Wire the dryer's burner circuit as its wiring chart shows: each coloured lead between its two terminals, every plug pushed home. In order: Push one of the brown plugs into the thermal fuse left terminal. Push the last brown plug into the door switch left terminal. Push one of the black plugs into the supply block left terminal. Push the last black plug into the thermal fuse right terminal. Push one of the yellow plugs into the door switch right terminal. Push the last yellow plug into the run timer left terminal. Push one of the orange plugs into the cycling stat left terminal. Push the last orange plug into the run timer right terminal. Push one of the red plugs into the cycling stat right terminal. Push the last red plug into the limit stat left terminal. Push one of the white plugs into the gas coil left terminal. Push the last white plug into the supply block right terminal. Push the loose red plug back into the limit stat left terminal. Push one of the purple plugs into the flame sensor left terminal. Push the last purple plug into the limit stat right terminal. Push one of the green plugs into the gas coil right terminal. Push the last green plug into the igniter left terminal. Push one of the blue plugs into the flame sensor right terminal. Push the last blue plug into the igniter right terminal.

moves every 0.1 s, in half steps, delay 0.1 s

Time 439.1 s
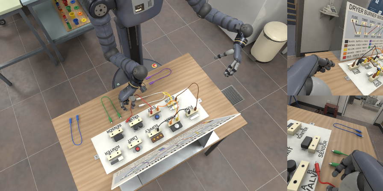C563 R467773369512593465405500468010t515529625i515565625m506543574r490541566l479539559e440760453 L593749420424559473473509596096t515512623i521394624m504394625r487393622l472396602e582744519

hold
hold
hold
hold
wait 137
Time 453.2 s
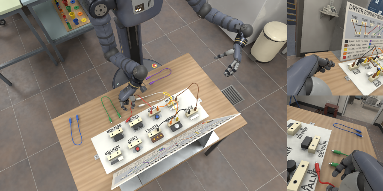C563 R467773369512593465405500468010t515529625i515565625m506543574r490541566l479539559e440760453 L593749420424559473473509596096t515512623i521394624m504394625r487393622l472396602e582744519

hold
hold
hold
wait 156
R500484500
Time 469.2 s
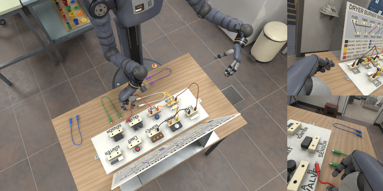C563 R467773370512593465405500468010t515529625i515565625m506543574r490541566l479539559e440760453 L593749420424559473473509596096t515512623i521394624m504394625r487393622l472396602e582744519

R502468499499496503500e499498483
R501450497500494504500
R498440496501492506500
R497442495499490507500
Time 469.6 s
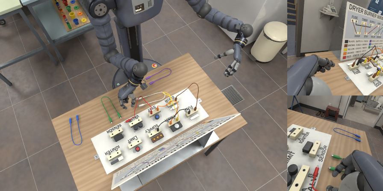C563 R467764369511593465406497465010t515529625i515565625m506543574r490541566l479539559e440760448 L593749420424559473473509596096t515512623i521394624m504394625r487393622l472396602e582744519

R499452494498486510500
R499472494501480515500
R500488491501476520500e469496477
R502496490500474522500
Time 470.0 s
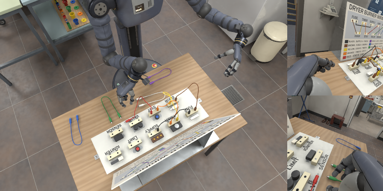C563 R467757367504594466414486450010t515529625i515565625m506543574r490541566l479539559e437759443 L594749420424559473473509596096t515512623i521394624m504394625r487393622l472396602e582744519

R502498490500472522500
R502498490500472522500
R500496491500472522500
R502496490499472521500e477498498
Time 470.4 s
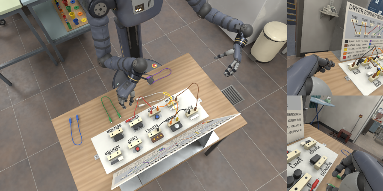C563 R467756365496594466428474436010t515529625i515565625m506543574r490541566l479539559e430758440 L593749420424559473473509596096t515512623i521394624m504394625r487393622l472396602e582744519

R502496490501472520500e486502509
R502496490501472521500e492504515
R500496491500472522500e489502514
R501496493499472521500
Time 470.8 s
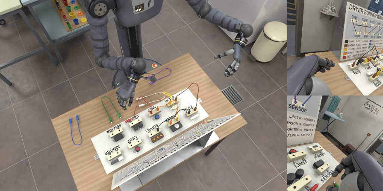C563 R467755363488593465448464423010t515529625i515565625m506543574r490541566l479539559e428758442 L594749420424559473473509596096t515512623i521394624m504394625r487393622l472396602e582744519

R500496491499472521500
R500500491499472521500
R499506494500472522500
R499506494500472522500
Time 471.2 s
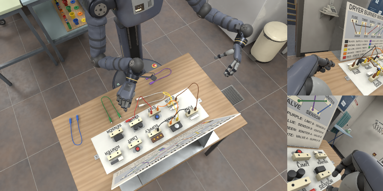C563 R467755361480590461474457414010t515529625i515565625m506543574r490541566l479539559e420756440 L593749420424559473473509596096t515512623i521394624m504394625r487393622l472396602e582744519

R499504494499472521500
R500504496499470521500
R500506496500472522500
R500506496501472521500
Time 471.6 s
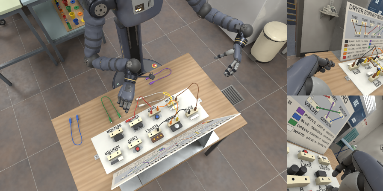C563 R466756360475586456497454411010t515529625i515565625m506543574r490541566l479539559e411754438 L593749420424559473473509596096t515512623i521394624m504394625r487393622l472396602e582744519

R500506496501472520500
R498506496499472521500
R498506496499472521500
R500506496500472522500
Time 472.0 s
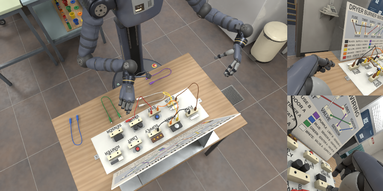C563 R466757359472582451523456413010t515529625i515565625m506543574r490541566l479539559e402749436 L593749420424559473473509596096t515512623i521394624m504394625r487393622l472396602e582744519

R500506496500472522500
R497506495501472520500e457468479
R497506495501472520500
R498504496500472522500
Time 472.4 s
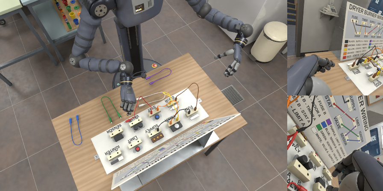C563 R466759357469577444550462422010t515529625i515565625m506543574r490541566l479539559e394743432 L593749420424559473473509596096t515512623i521394624m504394625r487393622l472396602e582744519

R501506497500472522500
R501510497501472520500
R499516498501472520500
R497518499500472522500
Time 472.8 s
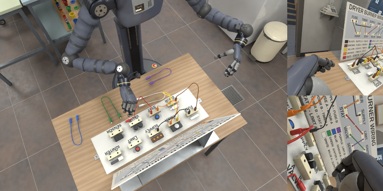C563 R466761357470572437570472434010t515529625i515565625m506543574r490541566l479539559e387736428 L593749420424559473473509596096t515512623i521394624m504394625r487393622l472396602e582744519

R497516499500472522500
R499514498501472521500
R500516500501472521500
R497516499499472521500
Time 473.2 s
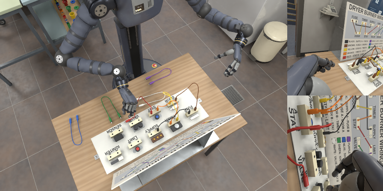C563 R466764356472567431586485451010t515529625i515565625m506543574r490541566l479539559e382729425 L593749420424559473473509596096t515512623i521394624m504394625r487393622l472396602e582744519

R496516500499472521500
R497514499500474518500
R499512498501478515500
R499510498502484513500
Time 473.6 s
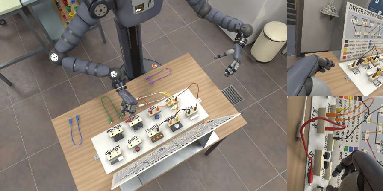C563 R466767356476563427594496465010t515529625i515565625m506543574r490541566l479539559e379723422 L593749420424559473473509596096t515512623i521394624m504394625r487393622l472396602e582744519

R500506500502490508500
R500502500500494504500
hold
R500500500500500500500
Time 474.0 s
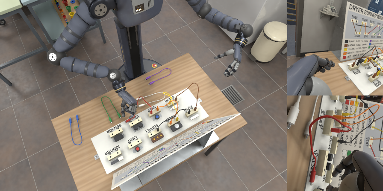C563 R465768356477563426595500470010t515529625i515565625m506543574r490541566l479539559e378721421 L593749420424559473473509596096t515512623i521394624m504394625r487393622l472396602e582744519

R500500500
R500502500t500496499i500504500
R500512500i500505500
R501522502499500498500t500496500
R501526502498500496500
R498528501496502497500
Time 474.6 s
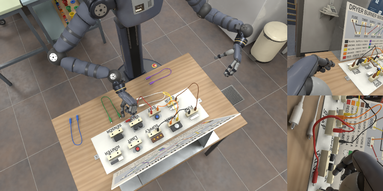C563 R466771356478563425595498470017t515525624i516569625m506543574r490541566l479539559e379723422 L593749420424559473473509596096t515512623i521394624m504394625r487393622l472396602e582744519

R497530504
R497528504499500498500e502510508
R499516503499500498500
hold
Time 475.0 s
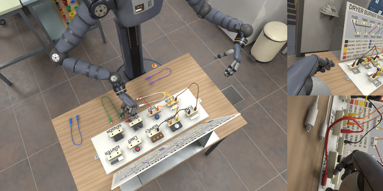C563 R465777356478562425595497470017t515524624i516569625m506543574r490541566l479539559e379726424 L593749420424559473473509596096t515512623i521394624m504394625r487393622l472396602e582744519

hold
R498506501
R497512504
R497514504
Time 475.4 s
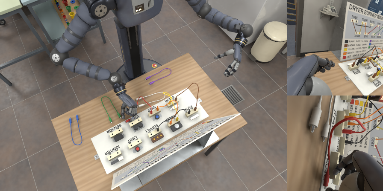C563 R465778357478562424595497469017t515524624i516569625m506543574r490541566l479539559e379727425 L593749420424559473473509596096t515512623i521394624m504394625r487393622l472396602e582744519

R498512501
R497510499
R499506498
hold
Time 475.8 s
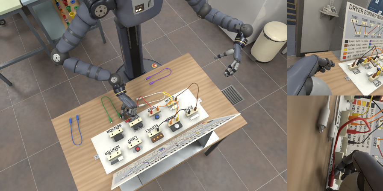C563 R464780357478562424595497469017t515524624i515569625m506543574r490541566l479539559e380728426 L593749420424559473473509596096t515512623i521394624m504394625r487393622l472396602e582744519

hold
hold
hold
hold
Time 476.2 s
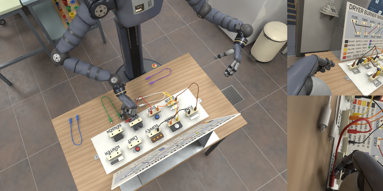C563 R465780356478562424595497469017t515524624i515569625m506543574r490541566l479539559e380728426 L593749420424559473473509596096t515512623i521394624m504394625r487393622l472396602e582744519

R499500503498502496500t500506500i499496500
R499500503496504491500
R500500504497506488500i500496500
R499500503497506490500i500499500
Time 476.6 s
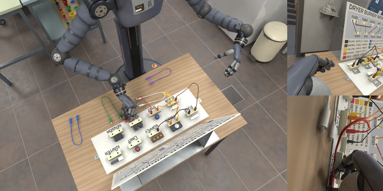C563 R465780357479562424594491467010t515530624i515566625m506543574r490541566l479539559e379729428 L593749420424559473473509596096t515512623i521394624m504394625r487393622l472396602e582744519

R499502503496506491500t500506499i501494499m500500499r500500498l500500499
R499504503496504491500t500501500i500499500m500500501r500499500l501500500
R499502503497504493500t501505499i501495499m500500499r500500499l500500499
R499500503497504495500t500497500i500500501m500500501r500500501l500500501
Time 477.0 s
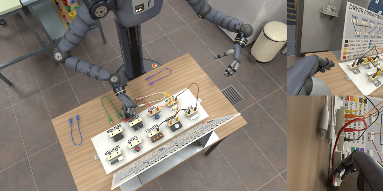C563 R464781357480561423592484464005t515533624i516563625m506543574r490540565l479539559e380732432 L593749420424559473473509596096t515512623i521394624m504394625r487393622l472396602e582744519

hold
hold
hold
hold
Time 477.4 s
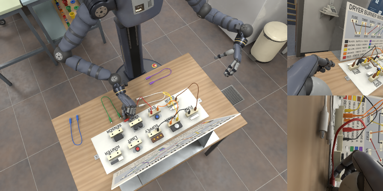C563 R464780358480561423591483463008t515531624i516563626m506543574r490540566l479539560e380733433 L593749420424559473473509596096t515512623i521394624m504394625r487393622l472396602e582744519

R500500496500508500500
R498500492500518500500
R498500492500522500500
R497500495500520500500t500500501
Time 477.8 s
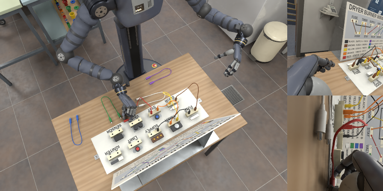C563 R464780356472561425587483454008t515530624i516563626m506543574r490540566l479539560e383736434 L593749420424559473473509596096t515512623i521394624m504394625r487393622l472396602e582744519

R496500497
R497500499500504500500
hold
hold
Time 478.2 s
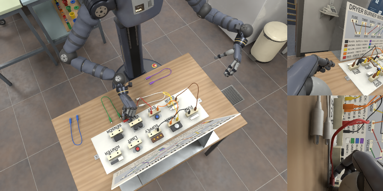C563 R463780356468561427585483449007t515531625i516563626m506543574r490540566l479539560e385738434 L593749420424559473473509596096t515512623i521394624m504394625r487393622l472396602e582744519

Rt501499500
Rt501499499
hold
hold
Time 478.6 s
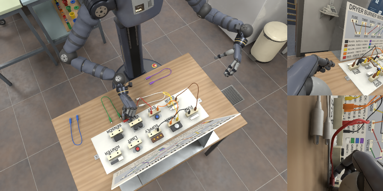C563 R463780356469561427585483449008t515530624i516563626m506543574r490540566l479539560e385738434 L593749420424559473473509596096t515512623i521394624m504394625r487393622l472396602e582744519

R499500498500486500500t500498500i499502499
R499500498500474500500t500497500
R499500498500480500500
R498500496t500499500
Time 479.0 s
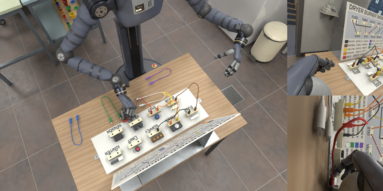C563 R463780356477561424590483460011t515528624i515565625m506543575r490540566l479539560e381734433 L593749420424559473473509596096t515512623i521394624m504394625r487393622l472396602e582744519

R496500495
R490500494t501500501
R491500495e493488495
R494500496
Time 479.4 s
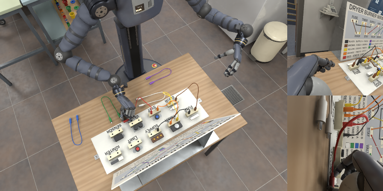C563 R462780355478561424590483460011t515528624i515565625m506543575r490540566l479539560e380732432 L594749420424559473473509596096t515512623i521394624m504394625r487393622l472396602e582744519

R496500497
hold
hold
R499500503t500504500i500497501
Rt500505500
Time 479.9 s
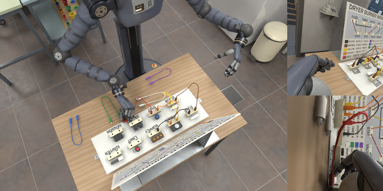C563 R462780355478561424590483460010t515529625i515565625m506543575r490540566l479539560e380731432 L593749420424559473473509596096t515512623i521394624m504394625r487393622l472396602e582744519

Ri500496500
Rt501505499i501495499m500500499l500500499
Rt501506498i501494498m500500497r500500498l500500498
Rr500500497l501500497
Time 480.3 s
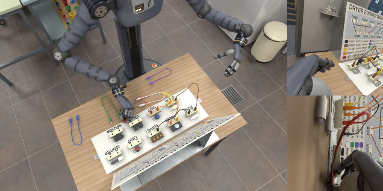C563 R461780355478561424590483460002t515534624i516560625m506543573r490540566l479539559e380731432 L593749420424559473473509596096t515512623i521394624m504394625r487393622l472396602e582744519

Rt500504499m500500497
Rm500500497r500500497l500500498
Rm500500497l500501498
Ri500498500r500501498
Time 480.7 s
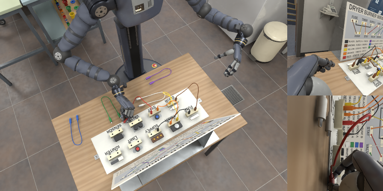C563 R462780355478561424590483460001t515535624i516559625m506544570r490540562l479540556e380731432 L593749420424559473473509596096t515512623i521394624m504394625r487393622l472396602e582744519

hold
R499500503
R498502505
R497502504
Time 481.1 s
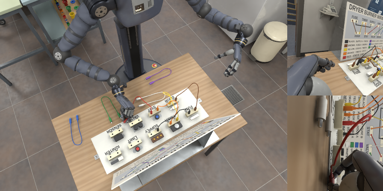C563 R461780355478561424590483460001t515535624i516559625m507544569r490541561l479540555e379731432 L593749420424559473473509596096t515512623i521394624m504394625r487393622l472396602e582744519

Rt501502500
Ri500498499
Rt501501500m500500501r500500501l500500501
Ri500499500
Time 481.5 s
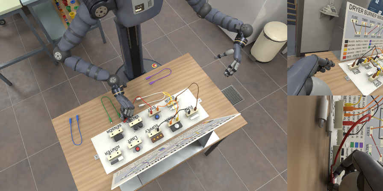C563 R461780355478561424590483460001t515535624i516560625m507544569r490541561l479540555e379731432 L593749420424559473473509596096t515512623i521394624m504394625r487393622l472396602e582744519

Rt500501500
Rt500499500i500501500m500500499r500500499l500500499
Rt500497500i500502500l500500499
hold
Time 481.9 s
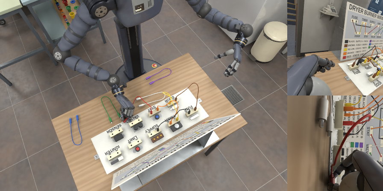C563 R461781355478561424590483460004t515534624i516561625m507544569r491541561l479540555e379731432 L593749420424559473473509596096t515512623i521394624m504394625r487393622l472396602e582744519

hold
hold
R501500502
hold
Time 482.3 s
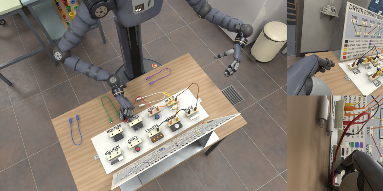C563 R461781355478561424590483460005t514532624i516562626m507544569r491541561l479540555e379731432 L593749420424559473473509596096t515512623i521394624m504394625r487393622l472396602e582744519

R502500504
R502502504
hold
hold
